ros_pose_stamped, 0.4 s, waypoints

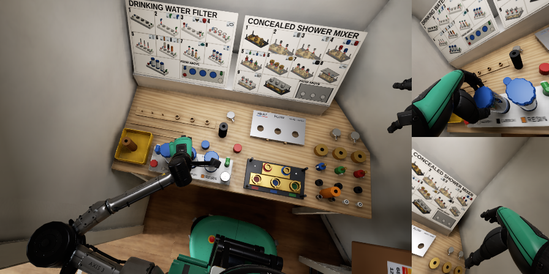R 584 -207 466, 21 0 -98, 98 0 21, 96, tips 15 -12 123, 21 106 124, 4 106 125, -13 107 122, -28 104 102. L 399 317 180, 0 -2 -100, -93 -37 1, 47, tips 14 -15 124, 24 -78 125, 6 -78 125, -10 -43 56, -22 -42 51. Base. Camera 204 191 1023, 30 9 -95, 25 -97 -1
right_pose: {position: {x: 0.5841, y: -0.2073, z: 0.4662}, orientation: {x: 0.703, y: 0.703, z: 0.072, w: 0.075}}
right_gripper: {position: 0.0960}
right_thumb: {thumb_x: 0.0150, thumb_y: -0.0120, thumb_z: 0.1231}
right_index: {index_x: 0.0211, index_y: 0.1057, index_z: 0.1242}
right_middle: {middle_x: 0.0040, middle_y: 0.1062, middle_z: 0.1253}
right_ring: {ring_x: -0.0125, ring_y: 0.1067, ring_z: 0.1216}
right_little: {little_x: -0.0281, little_y: 0.1044, little_z: 0.1022}
left_pose: {position: {x: 0.3987, y: 0.3174, z: 0.1797}, orientation: {x: 0.828, y: -0.560, z: 0.004, w: 0.007}}
left_gripper: {position: 0.0474}
left_thumb: {thumb_x: 0.0139, thumb_y: -0.0154, thumb_z: 0.1244}
left_index: {index_x: 0.0240, index_y: -0.0780, index_z: 0.1253}
left_middle: {middle_x: 0.0055, middle_y: -0.0776, middle_z: 0.1253}
left_ring: {ring_x: -0.0099, ring_y: -0.0430, ring_z: 0.0559}
left_little: {little_x: -0.0217, little_y: -0.0419, little_z: 0.0507}
base: {forward: 0.0000, left: 0.0000, turn_left: 0.000}

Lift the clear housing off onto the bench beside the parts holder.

right_pose: {position: {x: 0.5852, y: -0.2078, z: 0.4654}, orientation: {x: 0.703, y: 0.703, z: 0.072, w: 0.074}}
left_pose: {position: {x: 0.3999, y: 0.3178, z: 0.1798}, orientation: {x: 0.992, y: -0.123, z: 0.001, w: 0.001}}
left_gripper: {position: 0.0323}
left_thumb: {thumb_x: 0.0197, thumb_y: -0.0534, thumb_z: 0.1124}
left_index: {index_x: 0.0213, index_y: -0.0580, index_z: 0.1213}
left_middle: {middle_x: 0.0058, middle_y: -0.0595, middle_z: 0.1201}
left_ring: {ring_x: -0.0102, ring_y: -0.0425, ring_z: 0.0562}
left_little: {little_x: -0.0211, little_y: -0.0413, little_z: 0.0509}
base: {forward: 0.0001, left: 0.0000, turn_left: 0.000}
